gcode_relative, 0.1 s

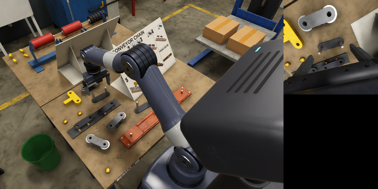R 639 16 83, 0 0 -100, -13 -99 0, 110. Base. Camera -18 335 858, 46 -45 -77, -70 -71 0

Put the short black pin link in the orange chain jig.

G91 G1 X-0.3 Y-0.6 Z-9.9
